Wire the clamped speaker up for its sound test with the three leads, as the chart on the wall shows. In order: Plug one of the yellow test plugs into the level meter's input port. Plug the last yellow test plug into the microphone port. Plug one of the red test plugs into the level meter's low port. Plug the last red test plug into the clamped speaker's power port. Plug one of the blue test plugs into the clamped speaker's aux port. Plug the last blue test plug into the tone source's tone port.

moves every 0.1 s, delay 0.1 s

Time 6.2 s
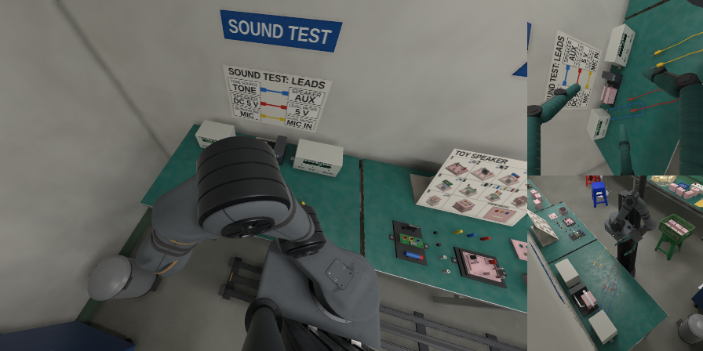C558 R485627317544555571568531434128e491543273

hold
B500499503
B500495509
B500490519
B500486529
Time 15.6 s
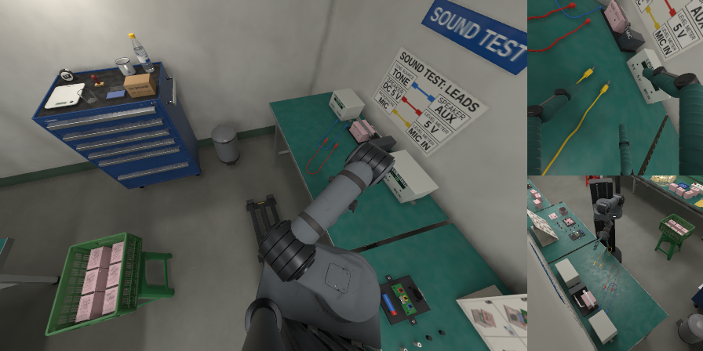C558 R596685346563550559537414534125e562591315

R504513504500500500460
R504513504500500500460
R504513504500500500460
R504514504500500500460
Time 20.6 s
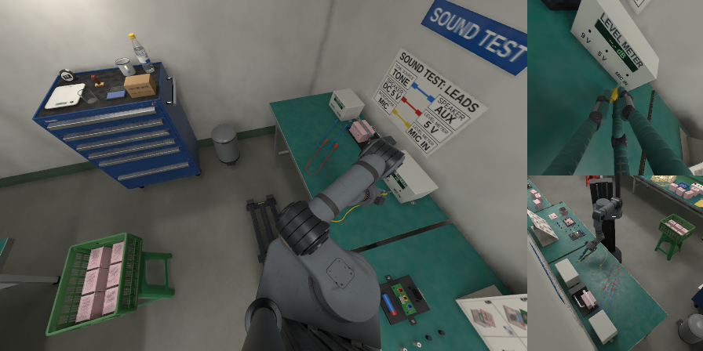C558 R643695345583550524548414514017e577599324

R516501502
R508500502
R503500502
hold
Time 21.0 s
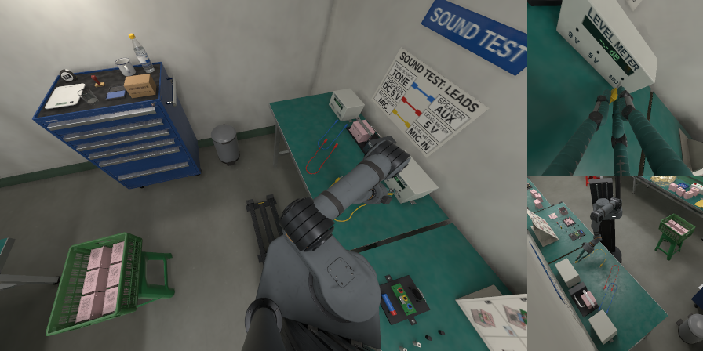C558 R650696346583551523549414513017e582600325

hold
hold
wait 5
R504499500
R507499500
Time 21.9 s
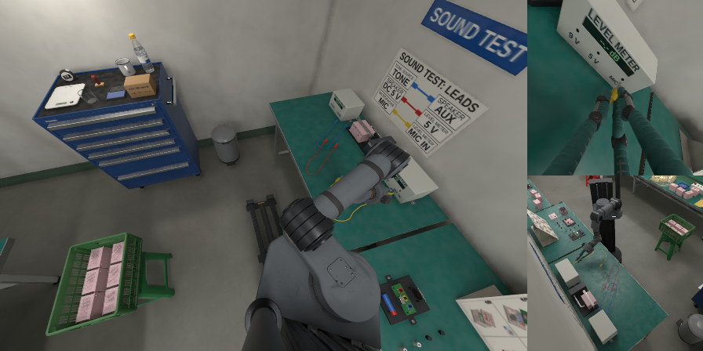C558 R650696346583550523549414513017e582600325

R507499501
R504500502
R503500502
R503500501
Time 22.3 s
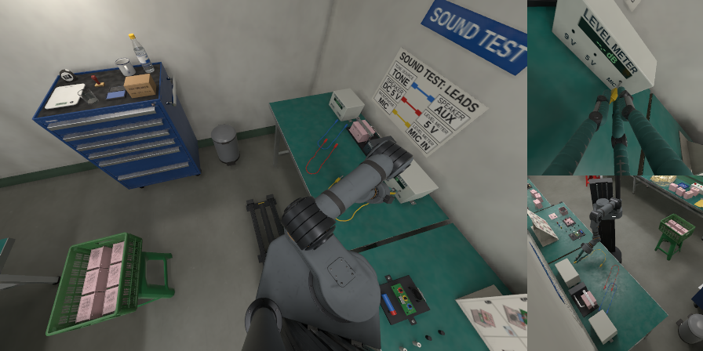C558 R652695347583550523549414513017e583600325

R503500501
R503500501
R503501501
R504501502
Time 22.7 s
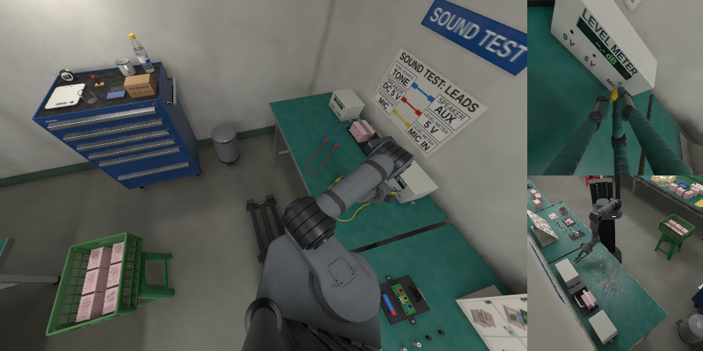C558 R653696347583551523549414513017e584600325

R504500502
R503500501
hold
hold
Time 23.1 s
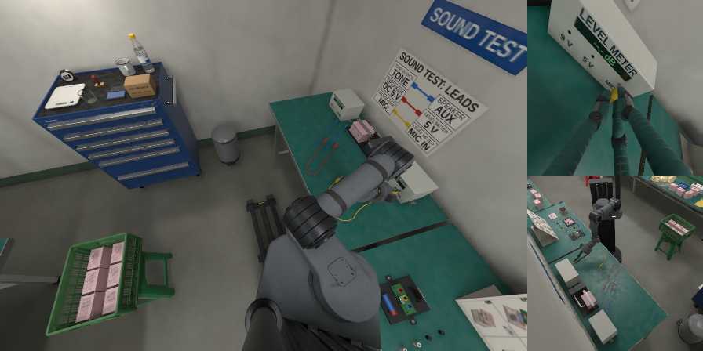C558 R655696347583551523549414513017e584600325

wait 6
R504500502
R507500503
R509500504
R511499504
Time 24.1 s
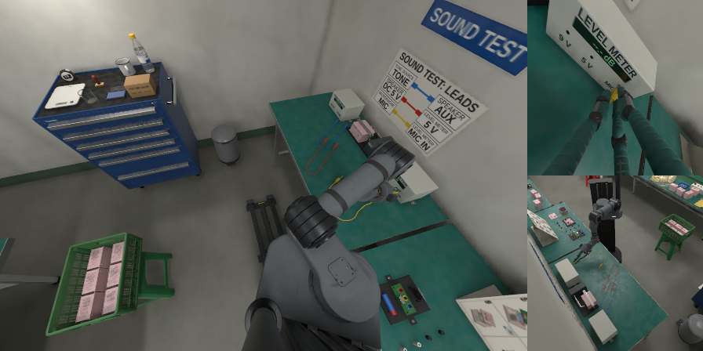C558 R657696348583551522549414513017e585601325

R511500503
R513500503
R516500504
R517500505
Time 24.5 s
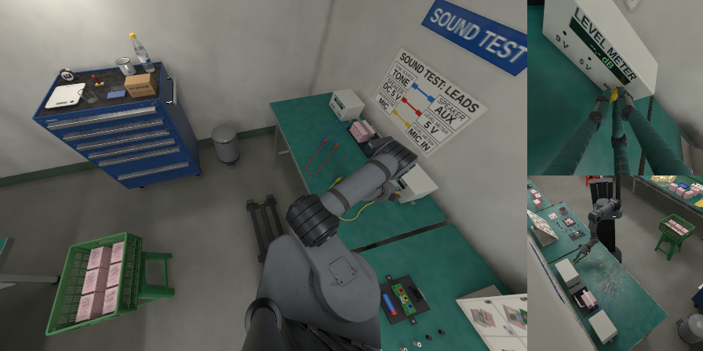C558 R660696349583552523550414514017e588600325

hold
hold
R506500501
R502499500
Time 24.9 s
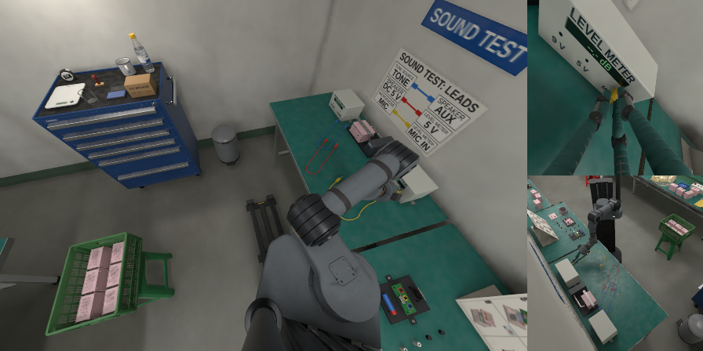C558 R661696349583552523550414514017e589601325

R499499499
R497499499
R497499498
hold
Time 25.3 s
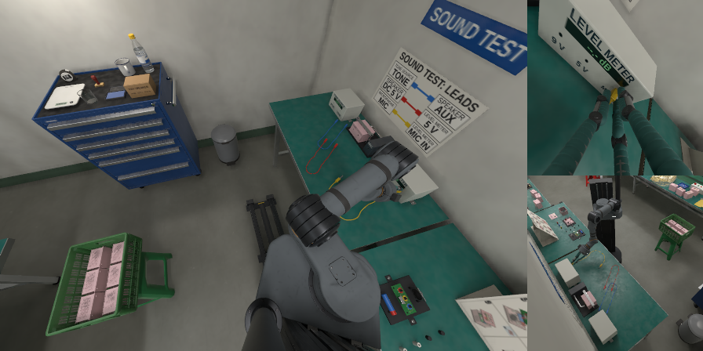C558 R660696349583550523549414513017e587601324

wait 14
R497500499500501500514
R497500499500501500510
hold
hold
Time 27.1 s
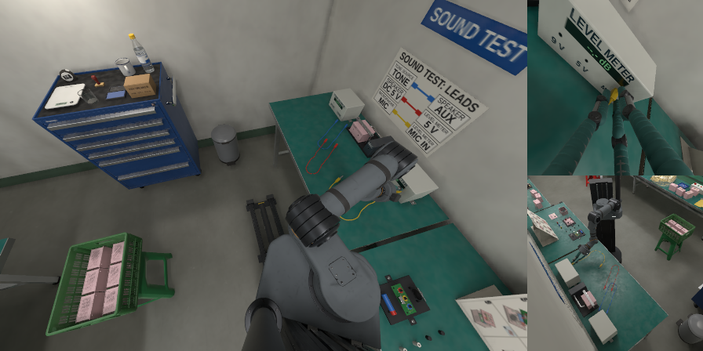C558 R660696348583550523548413513021e587601325

R500500500499500500503
R498497499
R494491497
R485483497500499500500
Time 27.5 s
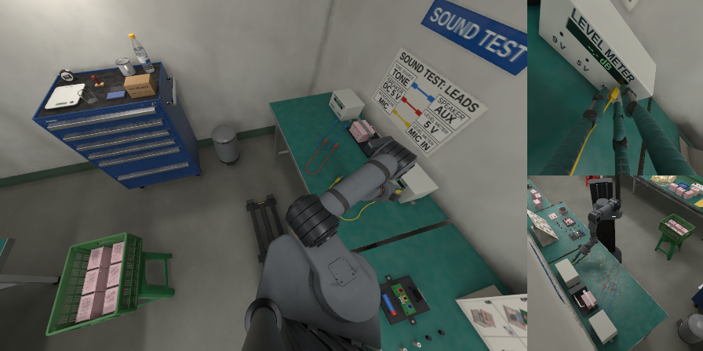C558 R659695348583550522548414514030e586600325

R474476498500498500500
R462480503500495500500
R452491510501493500500
R447500514500491499500e472499507
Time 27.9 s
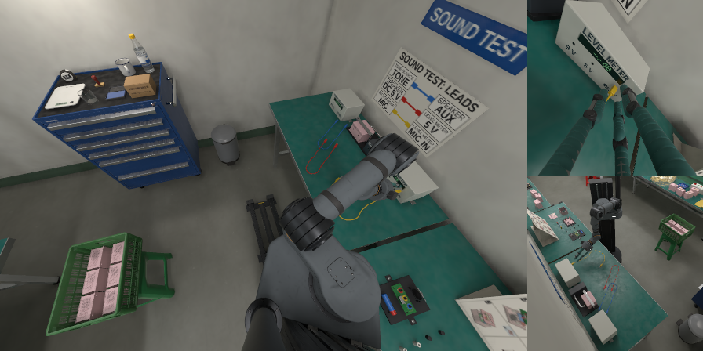C558 R648687348582550526548414516030e579592323

R445503513500490499500e471503507
R444503512500490499500e468504505
R443503512500490500500e466505505
R442503513500490500500e464506507
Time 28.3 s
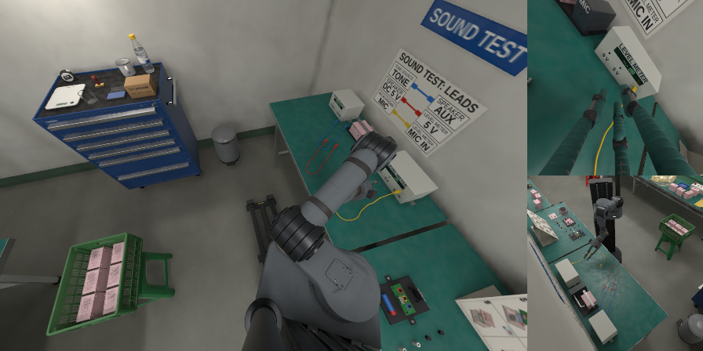C558 R625688353578550538545413522030e567592325

R443505515500490499500e462506510
R443506515500490499500
R444505514501491499500
R456514512500492500500
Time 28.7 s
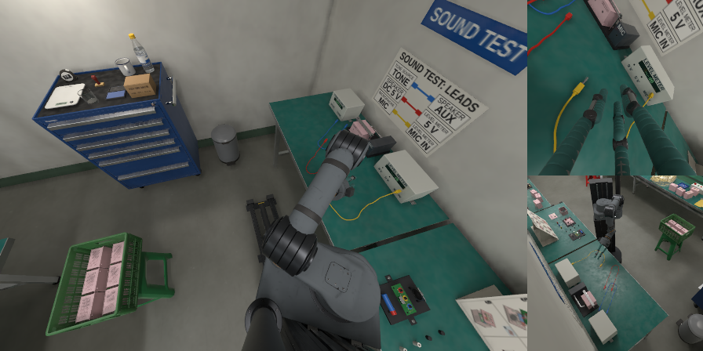C558 R600689360572549549540413528030e550594329

R475528511500494500500
R492532510500497500500
R500523506
R502512502
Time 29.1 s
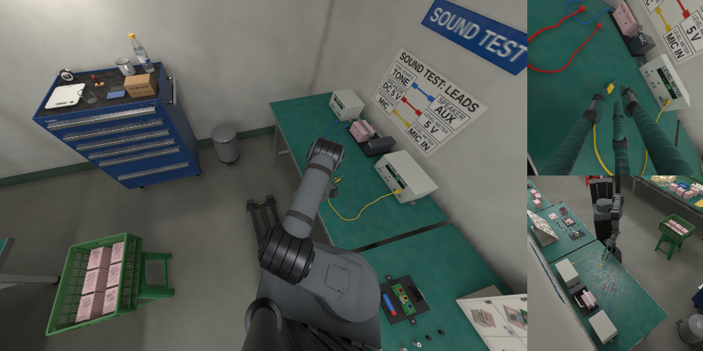C558 R588698364568548555537412531030e541604331

R501505500
hold
hold
hold
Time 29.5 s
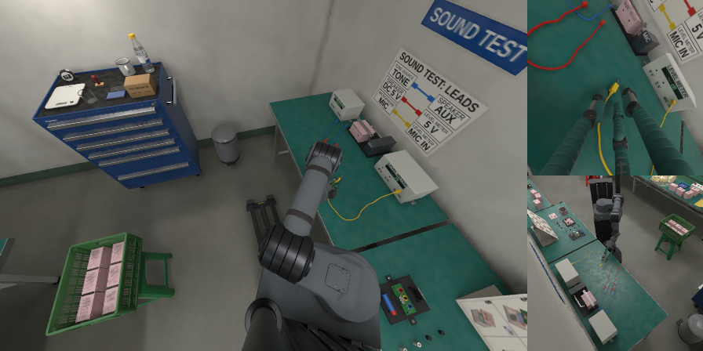C558 R588701365568548556537412531030e542607332

R505501503
R510503507500500500497
R515506511
R517508513500501501500
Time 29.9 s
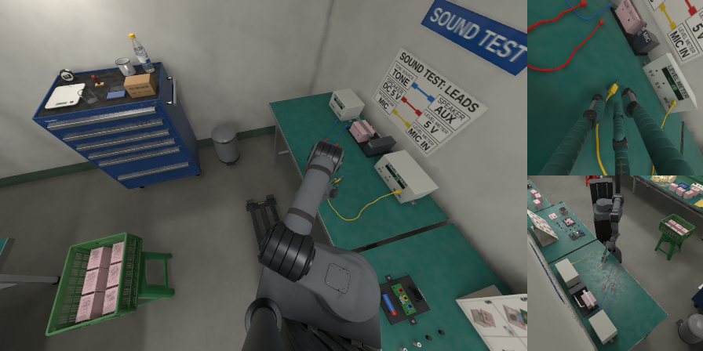C558 R590702367568548555537413531028e544608333

R513510510
R508509506
R503505502
R501502500500500500473
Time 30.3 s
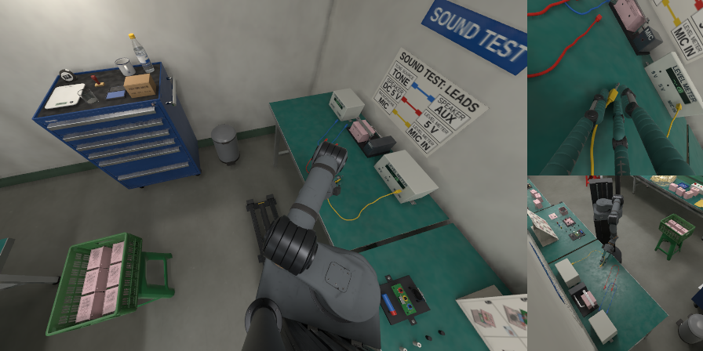C558 R596706371568549555538413531026e548611334

hold
hold
hold
hold
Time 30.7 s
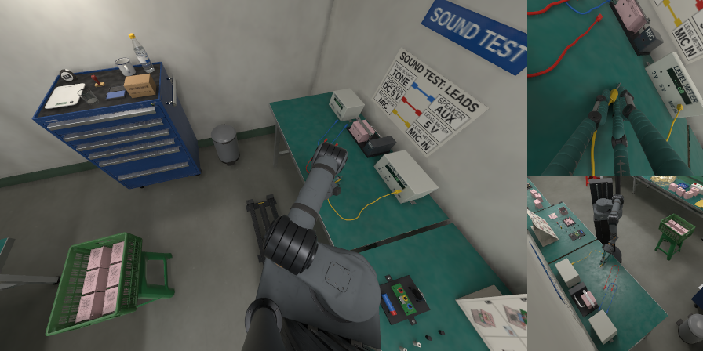C558 R596706371568549555538413531018e548611334

R501500500
hold
R500500500
hold
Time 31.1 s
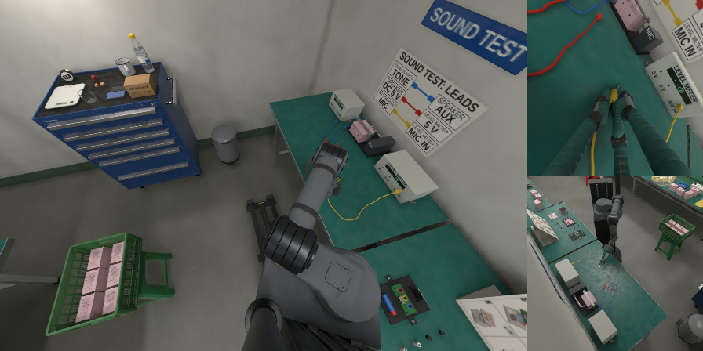C558 R596706371568549555538413531017e548612334

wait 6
R500493501
R502485503500501500500
R509479513500504500500
R516478525500507500500
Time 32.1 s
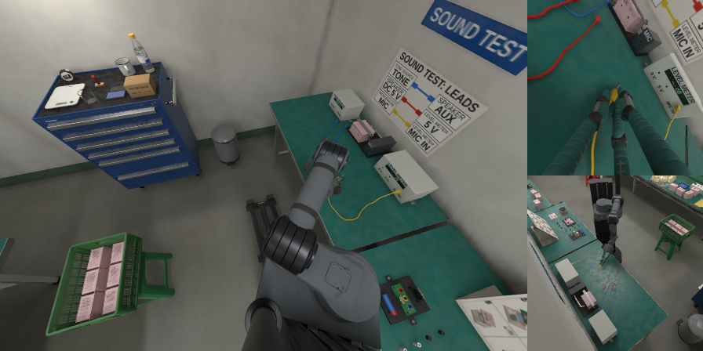C558 R596703371568549555538413531017e548608334

R524485538500510500500
R529493545500512500500
R529497547500513500500
R528496547500513500500
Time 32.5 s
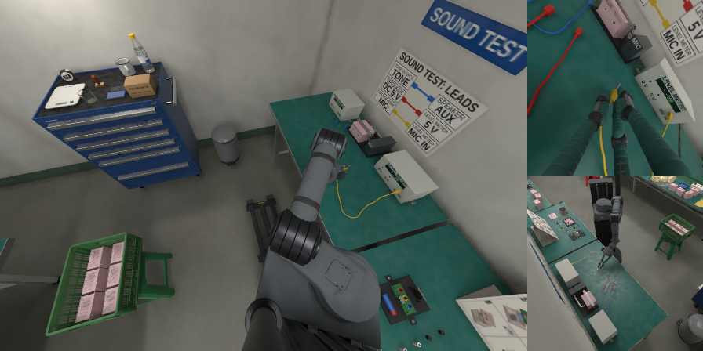C558 R606697386575549544542413525017e546603342

R529494547500513500500
R530495546501512500500
R533497541501509500500
R534498532501506501500
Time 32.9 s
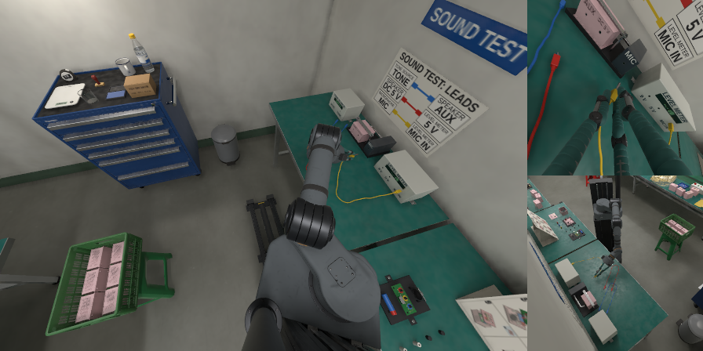C558 R619695406583548528546412516017e548610354

R528499519
R519501509500500500500
R509501503
R504501501
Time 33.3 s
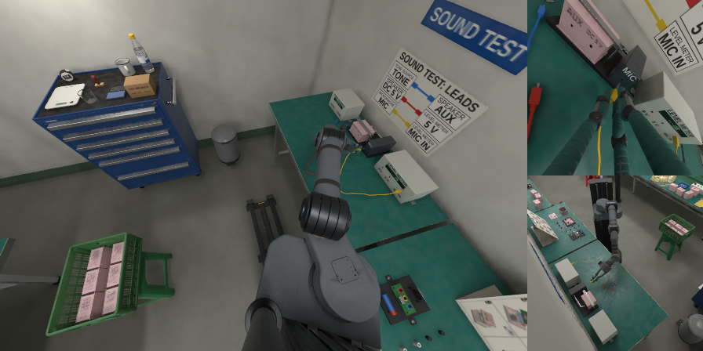C558 R630695415584549523547413513017e556618358

hold
hold
hold
hold
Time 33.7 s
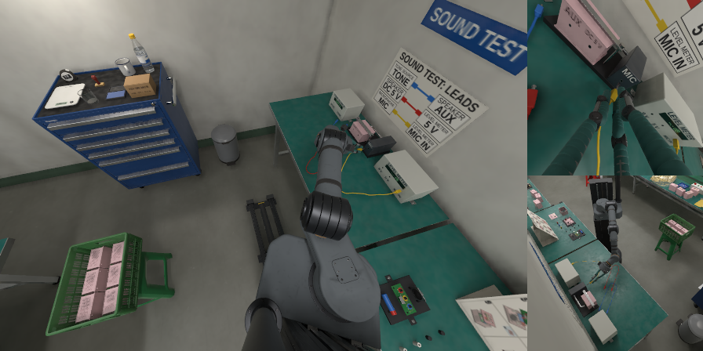C558 R631695415584549523547413513017e557618357

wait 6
R503500500
R506501500
R506501501
R505501502
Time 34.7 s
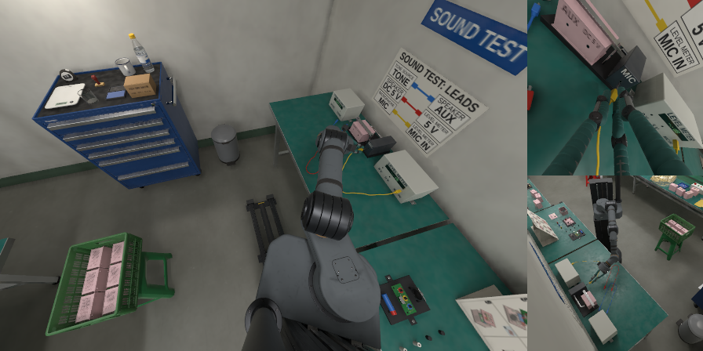C558 R633695415584549523547413513017e558619357

R504500501
R504500500
R503500501
R503501501
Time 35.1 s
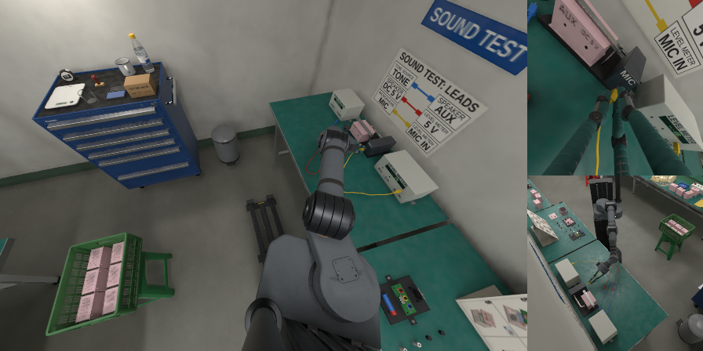C558 R635695416584549523547413513017e559620357

R503501501
R503501501
R504500501
R504500501
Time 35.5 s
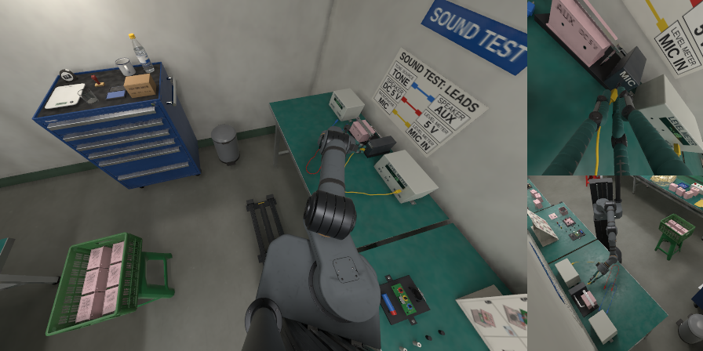C558 R636696416584549523547413513017e560621357

R503500501
hold
R500500500
hold
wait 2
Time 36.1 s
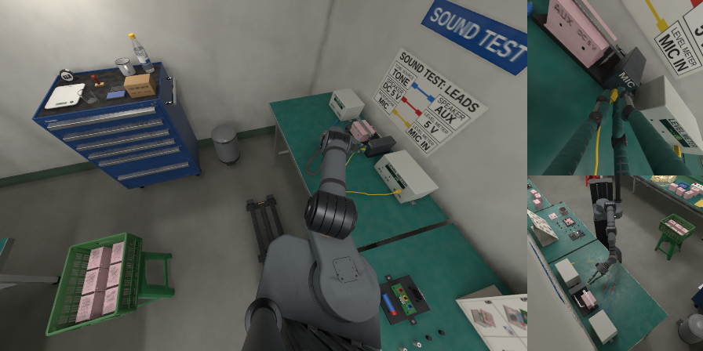C558 R637696416584549523547413513017e561621357

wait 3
R504500501
R508500502
R510500502
R511501503
R511501503
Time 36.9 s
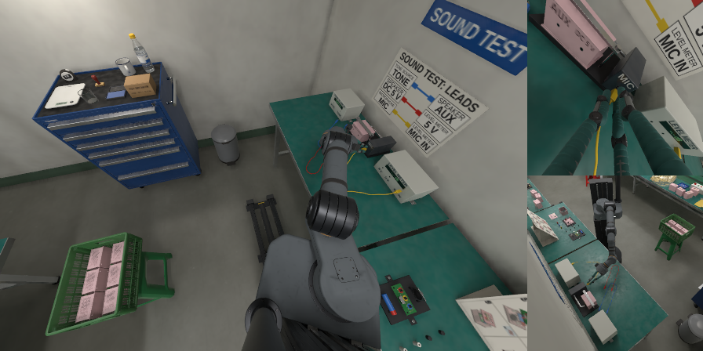C558 R639696417584549523547413513017e563622357

R513501503
R515501504
R517500504
hold
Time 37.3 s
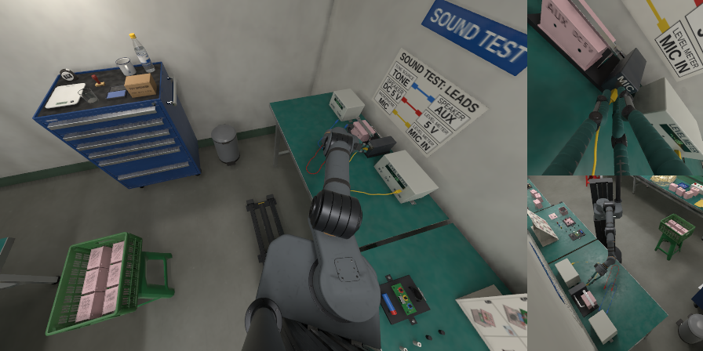C558 R642696418584550522548413514017e565623358

hold
R506500501
R503499500
R500499499
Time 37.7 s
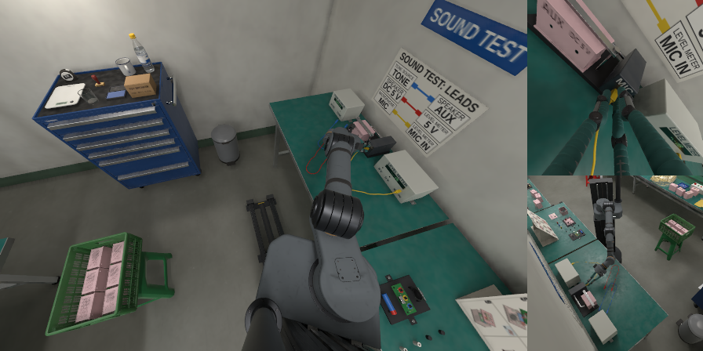C558 R643696418584550523548413514017e566623357

R498499499
R498499499
hold
hold
